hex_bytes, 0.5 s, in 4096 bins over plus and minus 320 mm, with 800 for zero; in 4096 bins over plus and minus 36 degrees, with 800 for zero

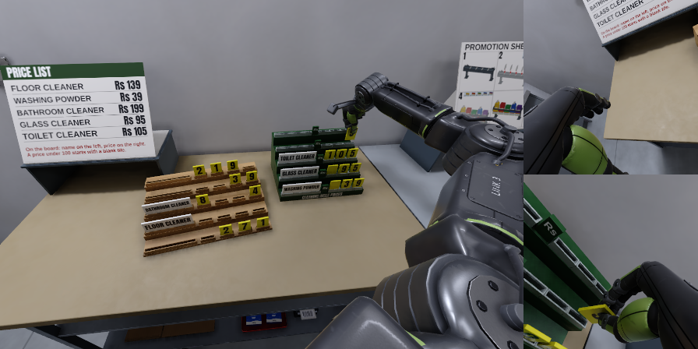R 329 372 697, 34 94 10, -12 -6 99, 0, tips 15 39 125, 24 54 126, 7 54 126, -10 42 56, -22 42 51. L -475 233 101, 0 100 0, 59 0 -81, 96, tips 15 12 123, 21 -106 124, 4 -106 125, -13 -107 122, -28 -104 102. Base. Head -36 40. Camera 568, 0 64 76, 100 0 0

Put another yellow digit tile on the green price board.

80C7F58047F38207DAFFF800800800800800800800800800800800800800800800800800800800800800000800800800800800800800800800800800800800800800800800800800800
